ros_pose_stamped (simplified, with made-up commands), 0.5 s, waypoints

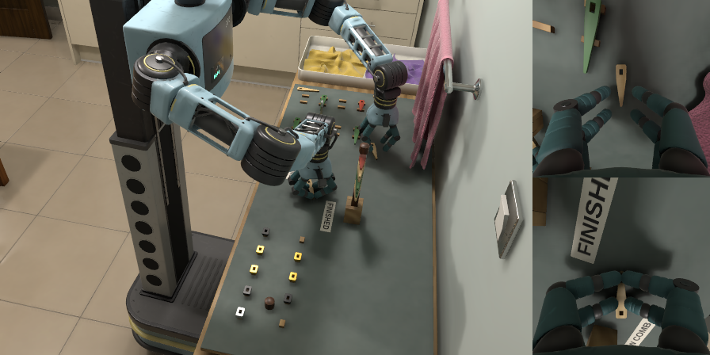R 375 -33 7, 0 0 -100, -91 -42 0, 0, tips 19 -7 109, 19 8 109, -19 11 109, -19 -11 108. L 514 184 54, 0 0 -100, 95 31 0, 27, tips 19 22 131, 19 -21 131, -19 -21 131, -19 21 131. Base. Camera 527 -1064 976, -20 73 -66, 96 27 2
right_pose: {position: {x: 0.3745, y: -0.0327, z: 0.0070}, orientation: {x: 0.842, y: -0.539, z: 0.000, w: 0.002}}
right_gripper: {position: 0.0000}
right_thumb: {thumb_x: 0.0186, thumb_y: -0.0071, thumb_z: 0.1090}
right_index: {index_x: 0.0186, index_y: 0.0078, index_z: 0.1091}
right_middle: {middle_x: -0.0186, middle_y: 0.0112, middle_z: 0.1086}
right_ring: {ring_x: -0.0186, ring_y: -0.0114, ring_z: 0.1085}
left_pose: {position: {x: 0.5141, y: 0.1838, z: 0.0538}, orientation: {x: -0.586, y: -0.810, z: 0.000, w: 0.001}}
left_gripper: {position: 0.0269}
left_thumb: {thumb_x: 0.0186, thumb_y: 0.0217, thumb_z: 0.1309}
left_index: {index_x: 0.0186, index_y: -0.0213, index_z: 0.1309}
left_middle: {middle_x: -0.0186, middle_y: -0.0214, middle_z: 0.1311}
left_ring: {ring_x: -0.0186, ring_y: 0.0212, ring_z: 0.1309}
base: {forward: 0.0000, left: 0.0000, turn_left: 0.000}

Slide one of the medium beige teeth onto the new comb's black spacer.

right_pose: {position: {x: 0.3745, y: -0.0325, z: 0.0135}, orientation: {x: 0.842, y: -0.539, z: 0.000, w: 0.002}}
right_thumb: {thumb_x: 0.0186, thumb_y: -0.0048, thumb_z: 0.1067}
right_index: {index_x: 0.0186, index_y: 0.0038, index_z: 0.1061}
right_middle: {middle_x: -0.0186, middle_y: 0.0079, middle_z: 0.1060}
right_ring: {ring_x: -0.0186, ring_y: -0.0066, ring_z: 0.1062}
left_pose: {position: {x: 0.5142, y: 0.1838, z: 0.0538}, orientation: {x: -0.586, y: -0.810, z: -0.001, w: 0.001}}
left_gripper: {position: 0.0265}
left_thumb: {thumb_x: 0.0186, thumb_y: 0.0215, thumb_z: 0.1311}
left_index: {index_x: 0.0186, index_y: -0.0210, index_z: 0.1306}
left_middle: {middle_x: -0.0186, middle_y: -0.0217, middle_z: 0.1312}
left_ring: {ring_x: -0.0186, ring_y: 0.0209, ring_z: 0.1309}
base: {forward: -0.0002, left: -0.0001, turn_left: 0.000}
